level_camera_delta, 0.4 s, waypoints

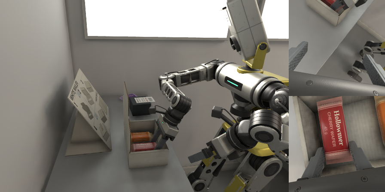R 58 492 643, -45 89 -8, -18 0 98, 49. L 202 384 481, -38 77 52, 81 0 59, 110. Base. Camera 551, 1 39 92, 100 -3 0

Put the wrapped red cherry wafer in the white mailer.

R501530500500500500492 L500500500 B500500500
